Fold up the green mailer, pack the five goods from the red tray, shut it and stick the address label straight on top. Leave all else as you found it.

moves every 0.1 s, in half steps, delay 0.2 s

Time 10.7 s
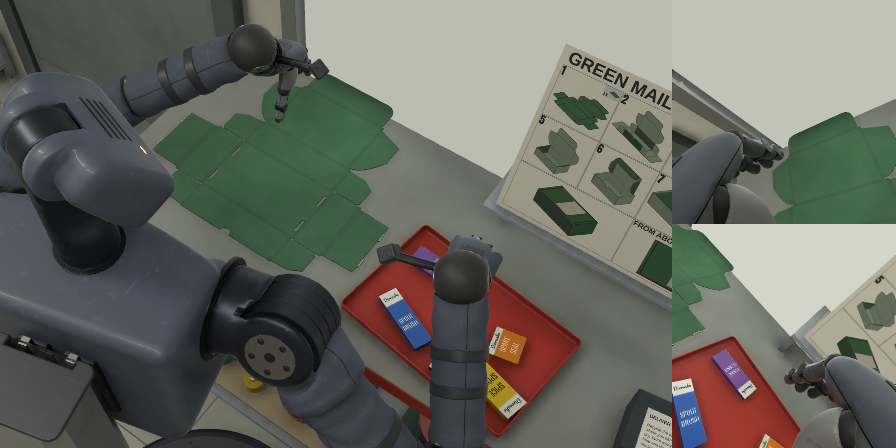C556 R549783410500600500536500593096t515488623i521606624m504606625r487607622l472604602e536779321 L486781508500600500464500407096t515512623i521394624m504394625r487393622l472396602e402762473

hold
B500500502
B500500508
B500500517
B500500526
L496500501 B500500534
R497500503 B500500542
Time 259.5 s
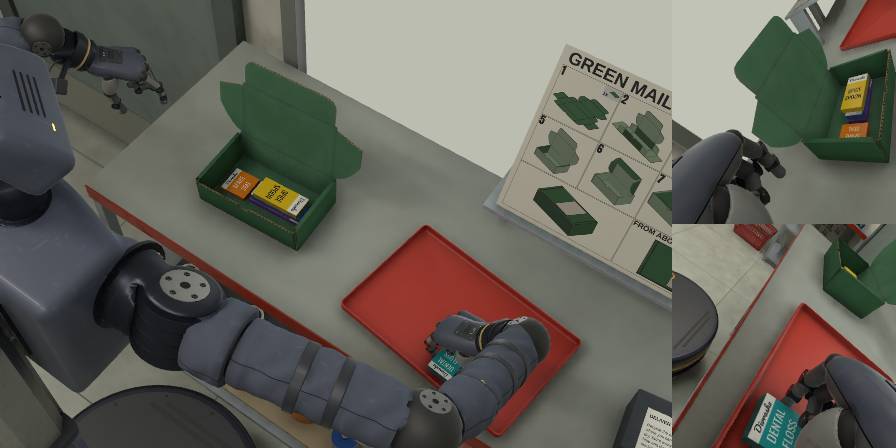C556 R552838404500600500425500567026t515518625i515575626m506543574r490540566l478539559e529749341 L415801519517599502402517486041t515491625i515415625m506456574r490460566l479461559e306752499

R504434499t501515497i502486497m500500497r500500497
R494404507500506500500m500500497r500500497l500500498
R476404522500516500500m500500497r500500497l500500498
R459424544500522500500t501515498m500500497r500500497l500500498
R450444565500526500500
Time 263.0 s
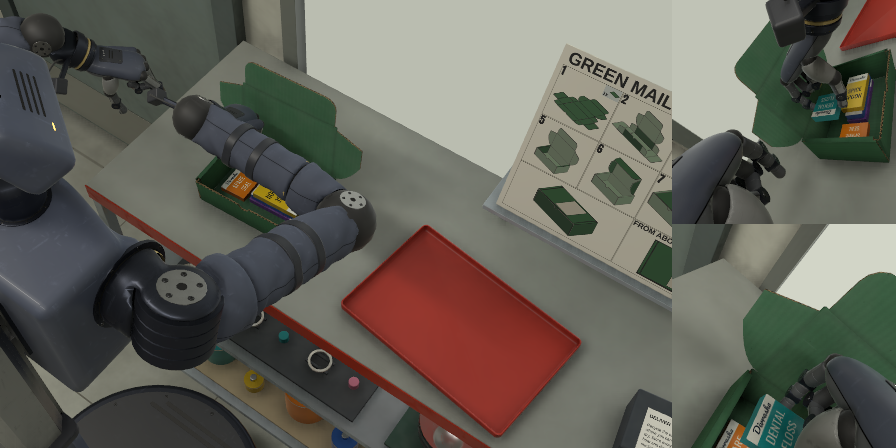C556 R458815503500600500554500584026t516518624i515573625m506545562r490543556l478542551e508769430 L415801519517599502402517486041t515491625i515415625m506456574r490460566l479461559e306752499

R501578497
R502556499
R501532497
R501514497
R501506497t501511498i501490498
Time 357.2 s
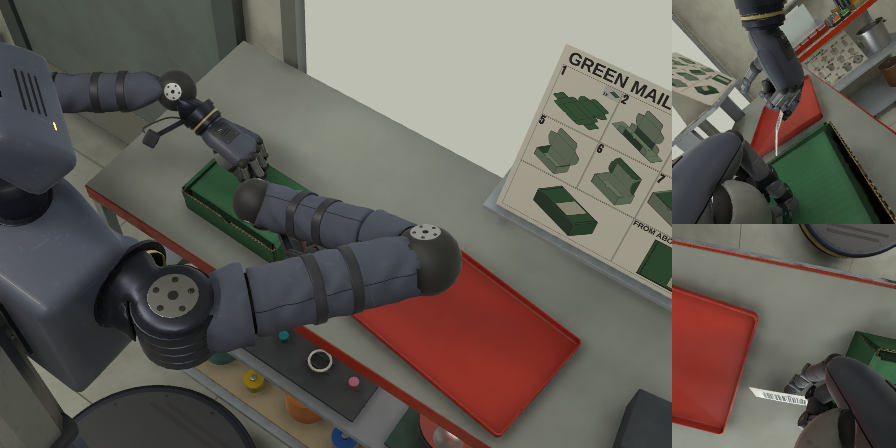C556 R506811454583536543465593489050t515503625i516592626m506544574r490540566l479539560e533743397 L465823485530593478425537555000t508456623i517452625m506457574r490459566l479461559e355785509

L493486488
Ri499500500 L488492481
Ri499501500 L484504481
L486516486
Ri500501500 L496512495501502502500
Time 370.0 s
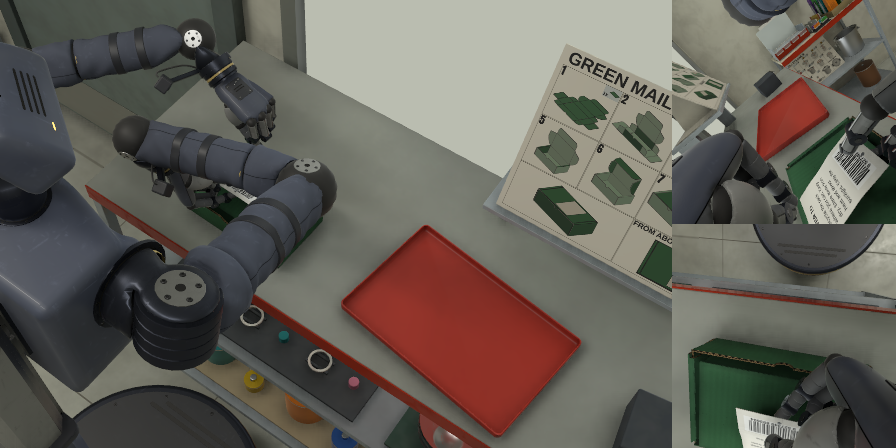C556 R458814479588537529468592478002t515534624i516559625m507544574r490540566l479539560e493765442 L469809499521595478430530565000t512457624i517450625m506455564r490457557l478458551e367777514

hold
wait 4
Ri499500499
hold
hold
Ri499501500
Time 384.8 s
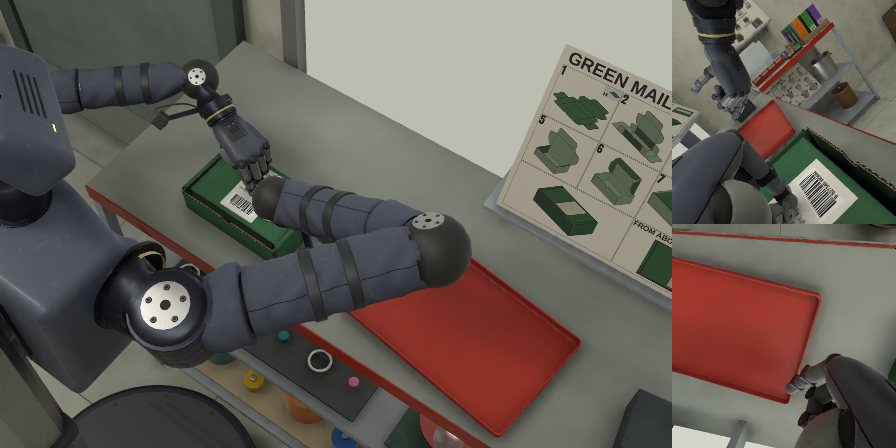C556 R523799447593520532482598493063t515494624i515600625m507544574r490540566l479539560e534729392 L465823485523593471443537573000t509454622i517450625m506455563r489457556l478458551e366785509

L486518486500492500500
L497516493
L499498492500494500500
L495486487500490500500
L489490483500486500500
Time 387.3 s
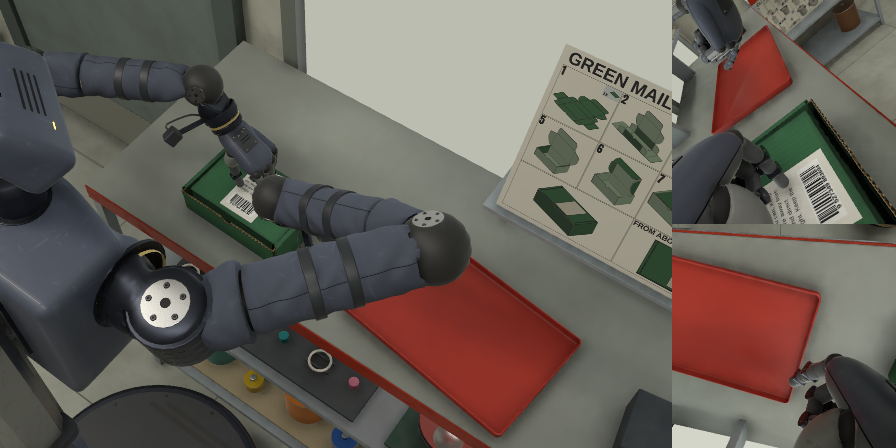C556 R523799447593520532482598493072t515488623i515606623m507544574r490540566l479539560e534729392 L466823486500600500421500561024t515480624i515427625m506457575r490460566l479461559e370776514

Lt500496500i500502500m500500499
L502498506t500491499i500507499m500500497r500500498l500500498
L510482513t500485497i501513497r500500497
L524482529i501512498m500500497l501500497
L533496539t499507501i499493501m500500502r500500502l500500502
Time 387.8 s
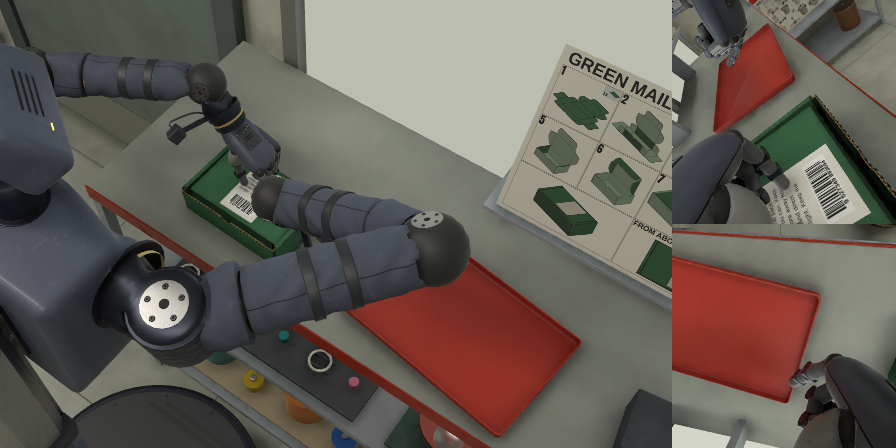C556 R523799447593520532482598493072t515488623i515606623m507544574r490540566l479539560e534729392 L467822488500600500421500561016t516475624i516431624m506457573r490460565l478461558e372776514

L524510527i499489503r500500502l500500502
L511512513r500500502
L503508503r500500501
Ll501500501
hold
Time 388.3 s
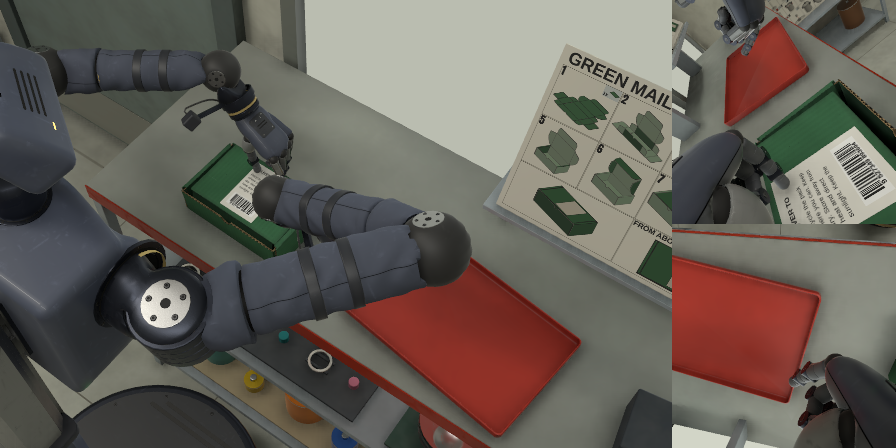C556 R523799447593520532482598493072t515488623i515606623m507544574r490540566l479539560e534729392 L473822494500600500421500561021t514478624i515428626m507457574r490460565l478461559e377775514

Li499499500
hold
Li500498499
hold
R497500499 Li500498500
Lt501500500
R500500500 Li500501500
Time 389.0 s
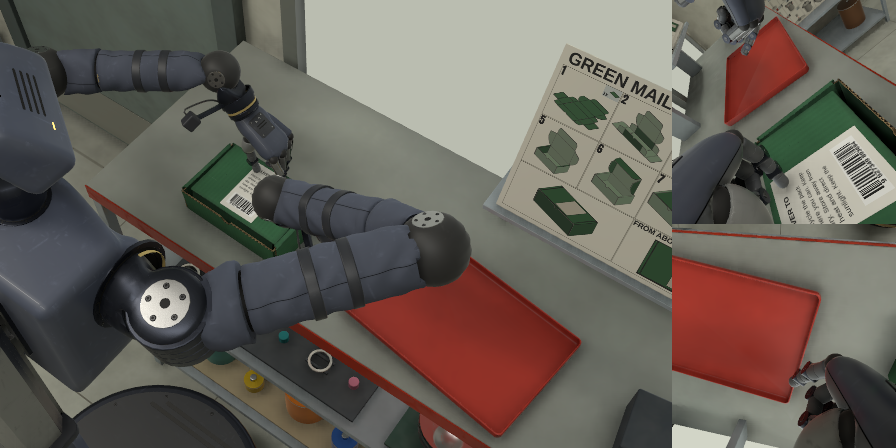C556 R523799447593520532482598493072t515488623i515606623m507544574r490540566l479539560e534729392 L473823494500600500421500561023t514479624i515426625m507457574r490460566l479461560e377776513

Li500501500
L500502500
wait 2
L498506501
L499510503t500503500i500498501
L494480502499496498500e493486509
L488442503499492496500t499505501i499496501
L465424509494486491500t500508500i500492500
L432436518491480488500t500501500i500499499
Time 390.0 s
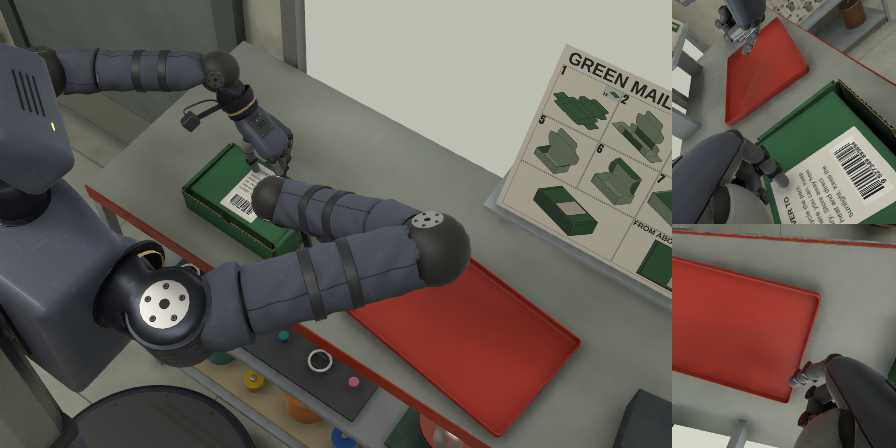C556 R523799447593520532482598493072t515488623i515606623m507544574r490540566l479539560e534729392 L472821494501600500420500560025t515481624i515425626m507457574r490460566l479461560e376775514

L406452524490476487500t500507499i500493499
L398460525492478486500t500502500i500499500
L400460524493480488500t500510500i500490500
L406458522494480490500t500504500i500498500
L409456519494480491500t500508500i500491500
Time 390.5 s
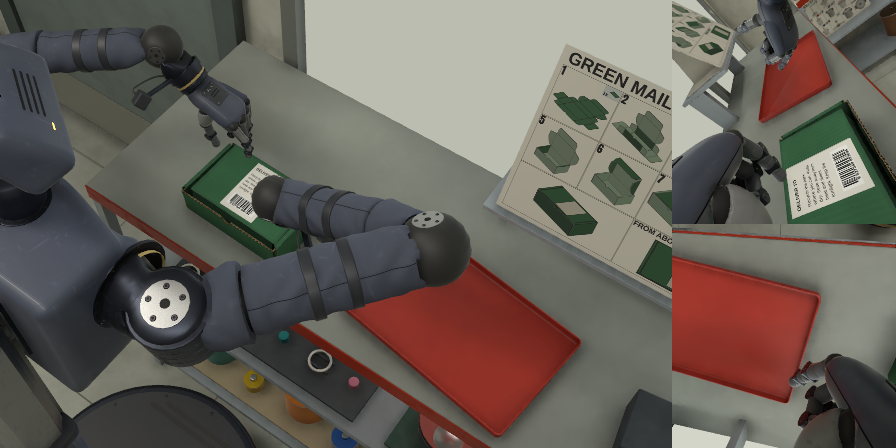C556 R523799447593520532482598493072t515488623i515606623m507544574r490540566l479539560e534729392 L454806498512599496412513545036t515489624i515418625m506457574r490460566l479461560e350770516

L412458516496484495500t500514500i500486500e392446472
L439472509497490497500t500518499i500481498
L475488503
hold
hold
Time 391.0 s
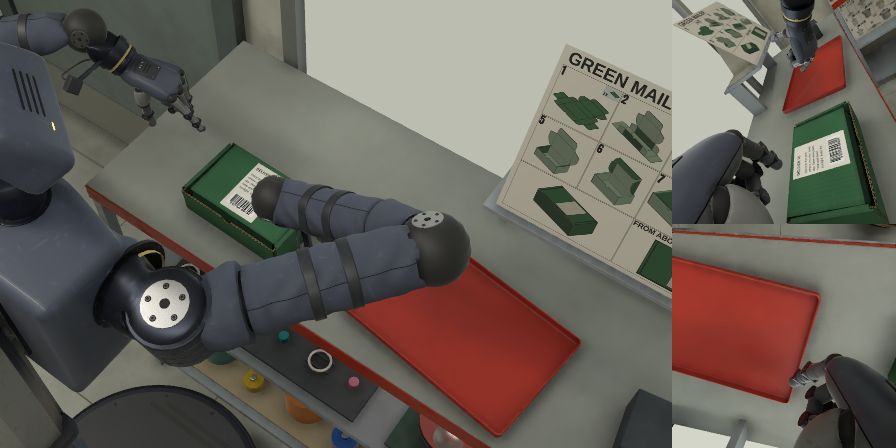C556 R523799447593520532482598493072t515488623i515606623m507544574r490540566l479539560e534729392 L432795502520598495407521530063t515506624i515399625m506457574r490460566l479461560e322759509

hold
Lt500501500
R497498499 L497500499
R497498499
hold
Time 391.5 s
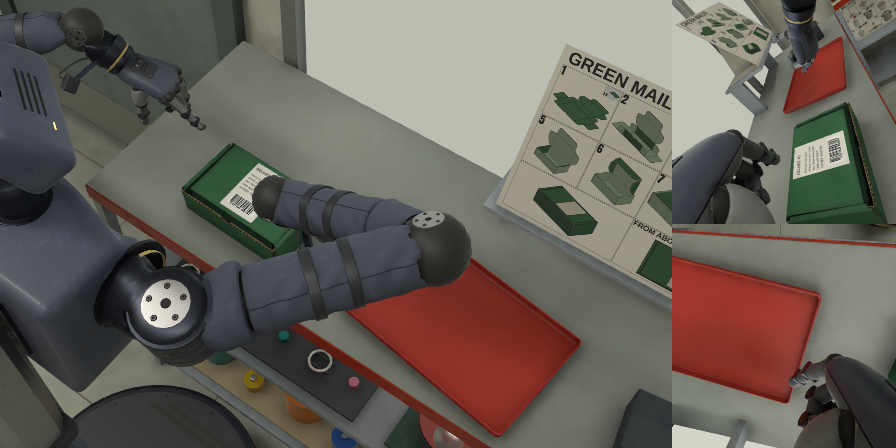C556 R523799447593520532482598493072t515488623i515606623m507544574r490540566l479539560e534729392 L431795502520598494407521530070t515512623i515396624m506457574r490460566l479461560e321759509

L500500500
hold
hold
hold
hold
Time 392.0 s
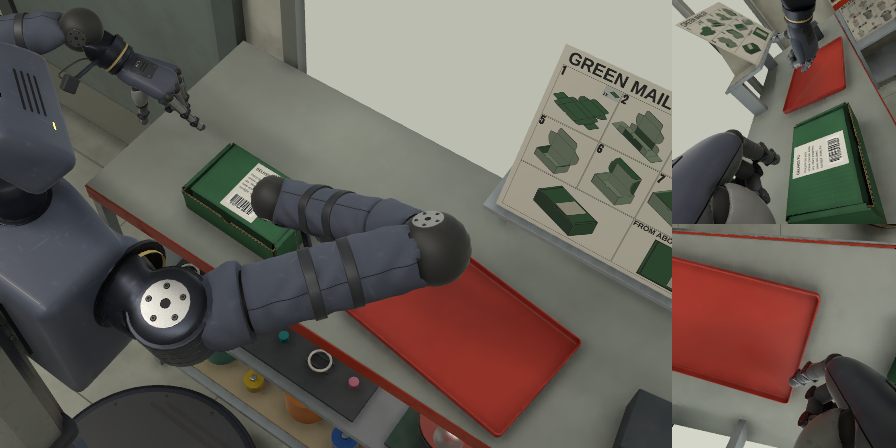C556 R523799447593520532482598493072t515488623i515606623m507544574r490540566l479539560e534729392 L431795502520598494407521530071t515512623i515396624m506457574r490460566l479461560e321759509

hold
hold
hold
hold
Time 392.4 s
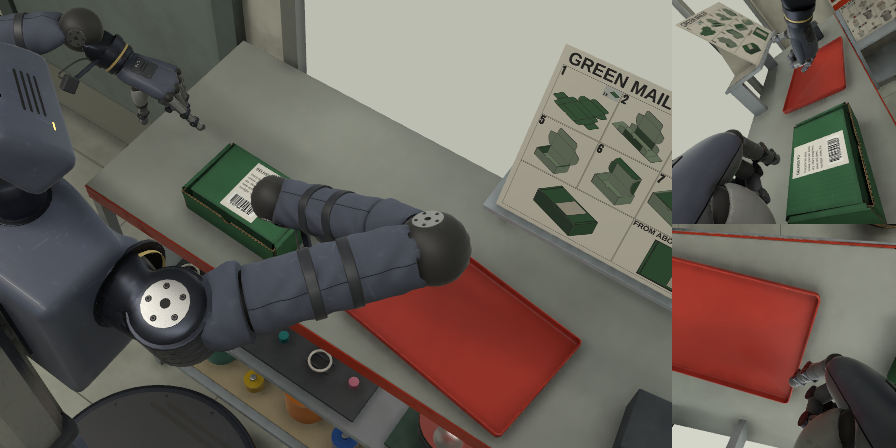C556 R523799447593520532482598493072t515488623i515606623m507544574r490540566l479539560e534729392 L431795502520598494407521530071t515512623i515396624m506457574r490460566l479461560e321759509

hold
hold
hold
hold
hold
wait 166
done
